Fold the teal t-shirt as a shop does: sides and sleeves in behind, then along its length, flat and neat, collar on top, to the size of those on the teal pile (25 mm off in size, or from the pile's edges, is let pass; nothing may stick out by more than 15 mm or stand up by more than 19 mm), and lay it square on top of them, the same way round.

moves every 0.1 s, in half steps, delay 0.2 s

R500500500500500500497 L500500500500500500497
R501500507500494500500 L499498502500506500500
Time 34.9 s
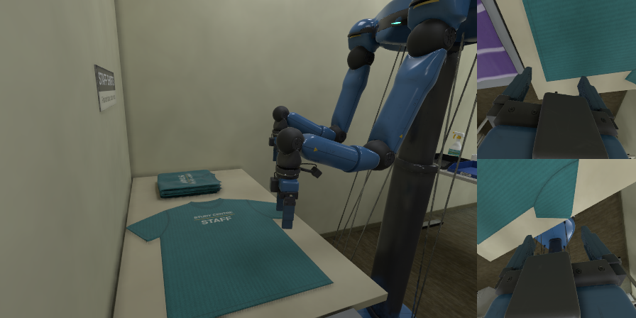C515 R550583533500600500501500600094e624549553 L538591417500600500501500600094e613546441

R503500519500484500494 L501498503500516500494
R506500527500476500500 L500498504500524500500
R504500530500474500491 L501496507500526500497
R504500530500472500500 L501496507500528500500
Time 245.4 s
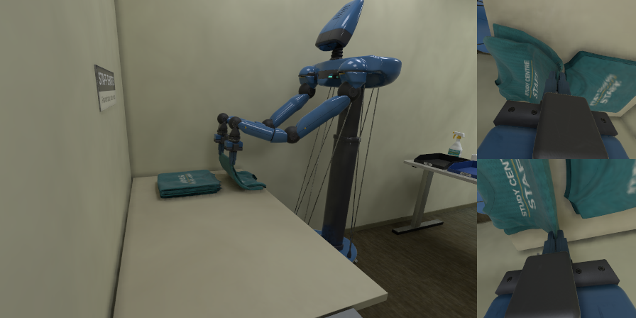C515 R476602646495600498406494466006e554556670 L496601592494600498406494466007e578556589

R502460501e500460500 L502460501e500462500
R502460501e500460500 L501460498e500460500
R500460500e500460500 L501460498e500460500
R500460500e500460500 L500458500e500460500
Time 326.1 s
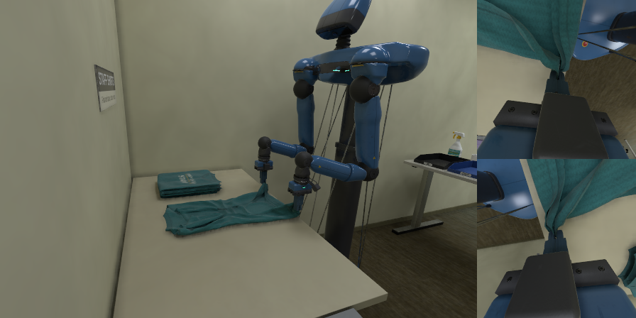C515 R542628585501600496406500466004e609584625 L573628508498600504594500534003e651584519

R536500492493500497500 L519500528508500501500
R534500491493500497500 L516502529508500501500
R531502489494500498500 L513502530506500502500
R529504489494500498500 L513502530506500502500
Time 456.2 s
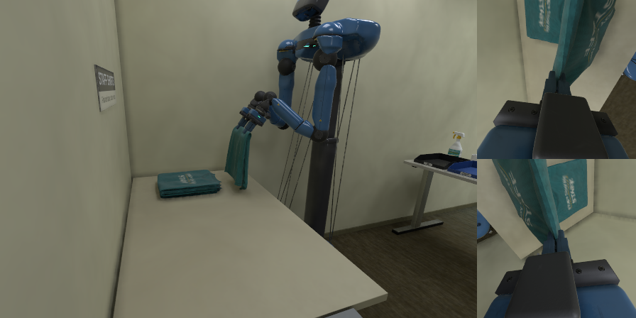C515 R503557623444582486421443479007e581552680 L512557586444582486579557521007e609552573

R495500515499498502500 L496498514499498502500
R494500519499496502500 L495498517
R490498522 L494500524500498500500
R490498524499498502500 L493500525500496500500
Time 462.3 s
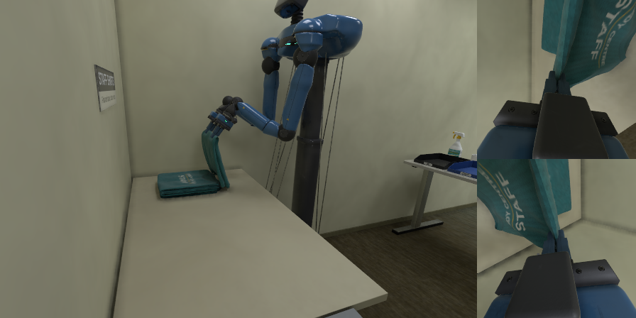C515 R454565625445581480424441472007e553552667 L467565590445581480576559527007e565550569

R472506490500500500500 L472504490500500500500
R472506490501500498500 L472504490501500498500
R470508489 L470506489
R469510491 L470508489
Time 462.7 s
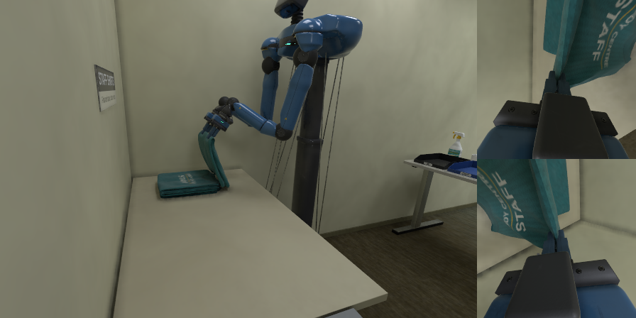C515 R449566623445581480423442472007e547551664 L462566588445581480577558527007e561549570

R469512491501500498500 L467512490501500498500
R469514491 L467516490
R469518491501500498500 L467518490501500498500
R469520491502500496500 L470522489502500496500
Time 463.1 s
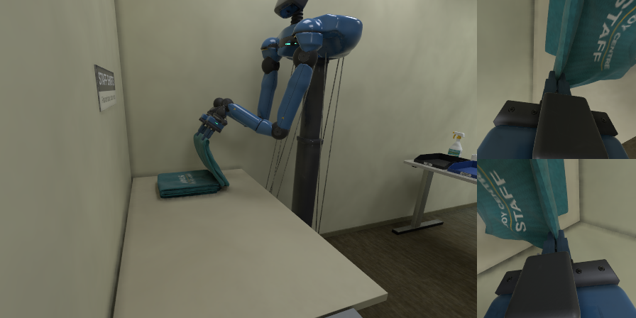C515 R442569621447583481422444472007e541551662 L455568586447583481578556528007e556548571

R469522491 L470524489
R471524492501500498500 L472526490501500498500
R474526491502500496500 L474526491501500498500
R474526491 L474526491501500498500
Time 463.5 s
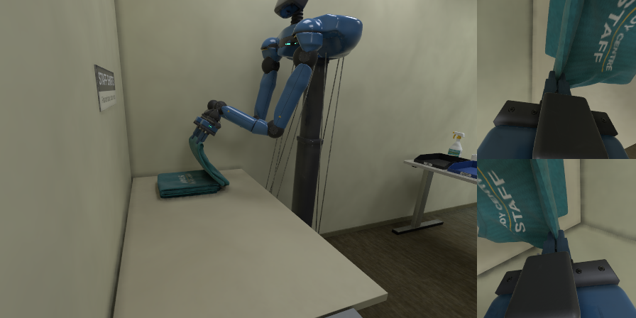C515 R434574619449584482421446471007e534550659 L447574583449584481579554528007e550546571

R475524493501500498500 L475526491502500496500
R476524494 L477522492
R479524493501500498500 L478524495501500498500
R483524495 L480526496501500498500
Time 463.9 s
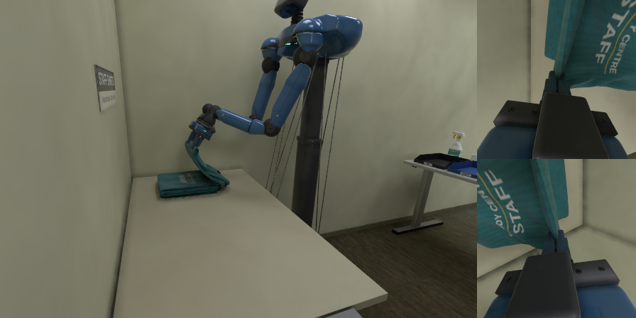C515 R428580617451586483420448471007e529548657 L441580581451585482580552529007e545545571

R483522495501500498500 L485524495501500498500
R485522494 L486520496
R489520495501500498500 L486518496503500499500
R491518496 L490518498
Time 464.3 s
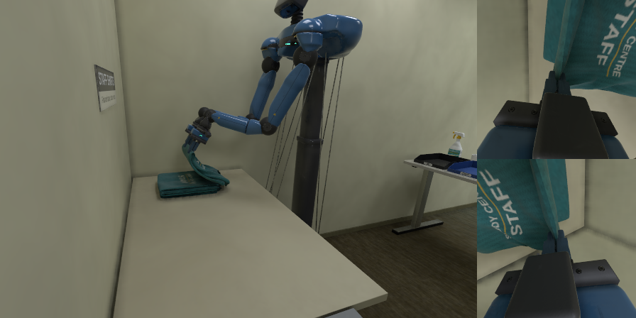C515 R424585616453587483419450471007e525547655 L437586580453587483581550529007e542543571

R493514497501500498500 L492516499501500498500
R496512498 L494512498
R497506501
hold
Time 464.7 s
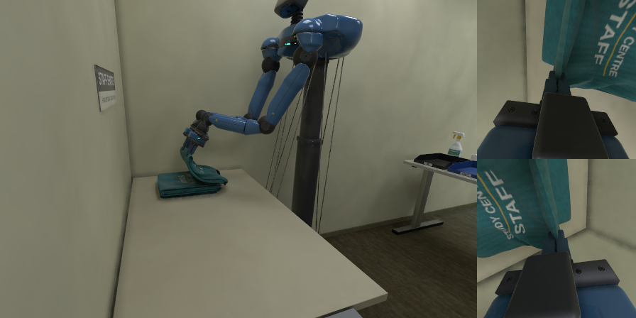C515 R421590615454588484418452470007e522546654 L434590580454587484582549530007e539542571

R500498500
hold
hold
hold
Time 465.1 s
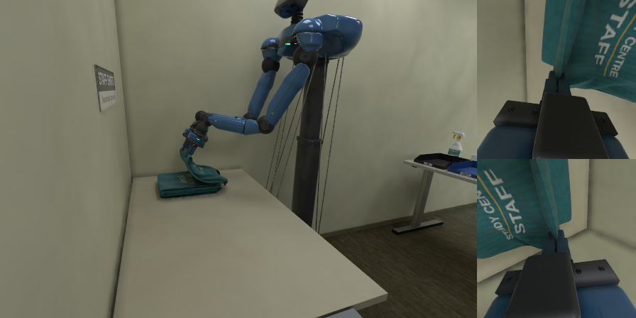C515 R421591615455588484418452470007e522545654 L434591579454587484582549530007e538541571

R500498500
Re498506499 L500498500e498506499
Le498512499
Re498514499 Le498514499
Re498516499 Le497516501
Re496520498 Le497520501
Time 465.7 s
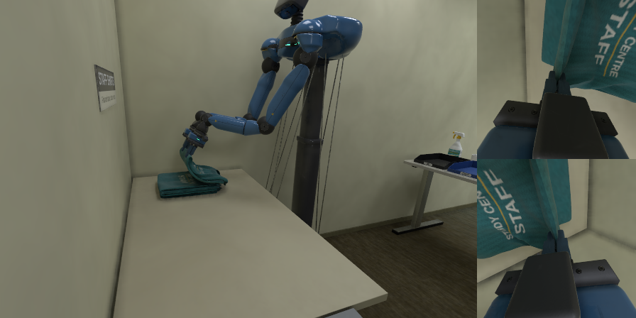C515 R421591615455588484418452470007e522547654 L434591579454587484582549530007e538543571

R500498500e496522498 Le497522501
Re496524498 Le496524500
Re494528498 L500498500e496528500
Re494532498 Le495530502
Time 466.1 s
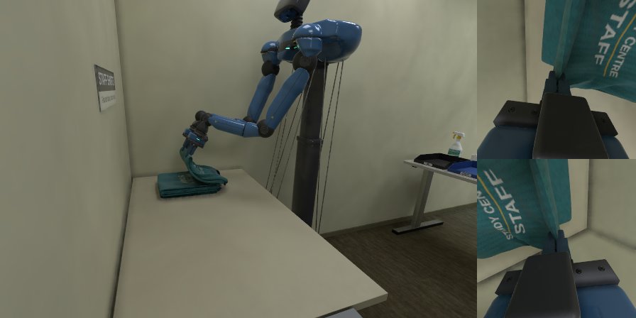C515 R421591615454588484418452470007e521551654 L434591579454587484582549530007e538547571

Re493532497 Le493532501
Re491534496 Le493534501
Re491536496 L500498500e490534502
Re489534495 Le490534502
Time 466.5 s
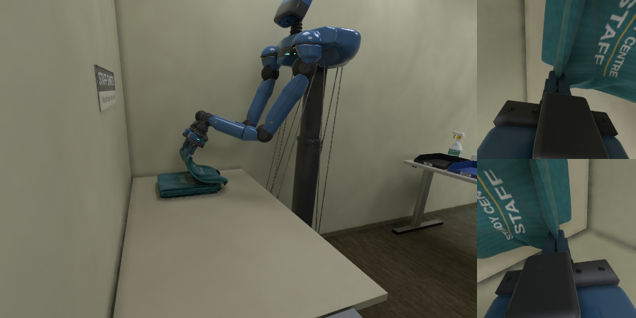C515 R421591615454588484418452470007e520558653 L434590579454587484582549530007e537554572

Re489534495 Le490534502
Re487534494 Le488534502
Re487534494 Le488534503
Re485534494 Le488532503
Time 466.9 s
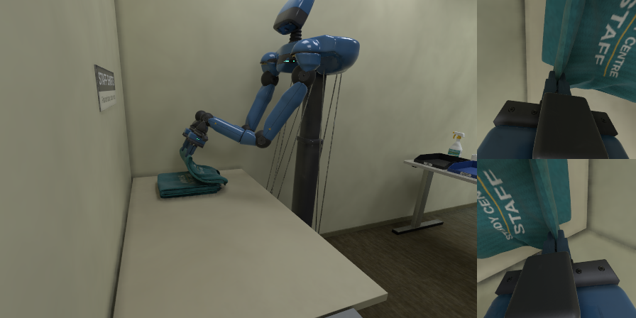C515 R421591615454588484418452470007e518566653 L434590579454587484582549530007e535562572

Re485532494 Le486532503
Re485532494 Le486530503
Re483530493 Le486530503
Re483530493 Le486530503
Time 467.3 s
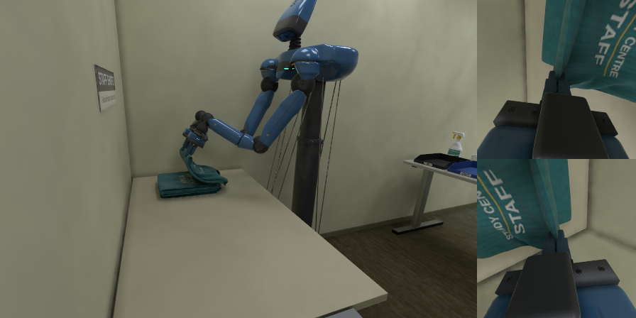C515 R421591615454588484418452470007e515573651 L434590579454587484582549530007e533569573

Re483530493 Le483530504
Re482530492 Le483530504
Re482530492 Le483528504
Re482528492 Le483528504
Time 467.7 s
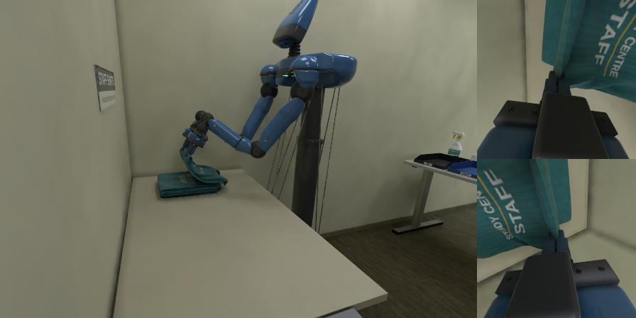C515 R421591615454588484418452470007e511580650 L434590579454587484582549530007e530576573

Re482528492 Le483528504
Re482528492 Le481526503
Re480526491 Le481526503
Re483522493 L500500500e483522504
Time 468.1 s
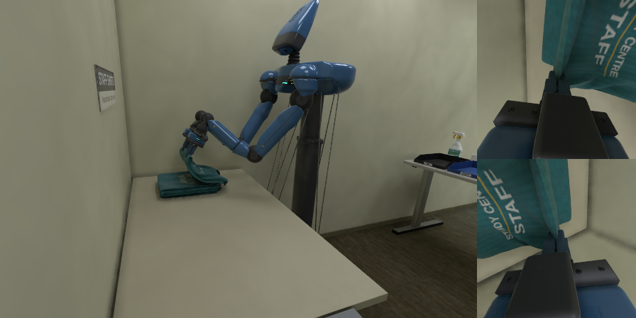C515 R421591615454588484418452470007e507587648 L434590579454587484582549530007e526582574

Re487516494 Le488516502
Re489512495 Le490512502
Re491512496 Le491512500
hold
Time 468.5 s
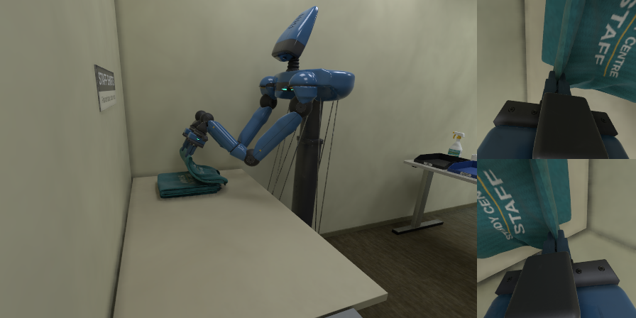C515 R421590615454588484418452470007e503592647 L433590579454587484582549530007e523587575

R500502500e494508498 Le496506500
Re496508498 L500502500
hold
L500498500
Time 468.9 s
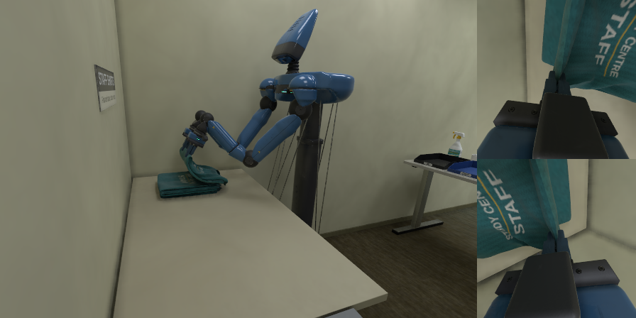C515 R421590615454588484418452470007e502594646 L434590579454587484582549530007e521589575

hold
hold
hold
B501500500
B506500500
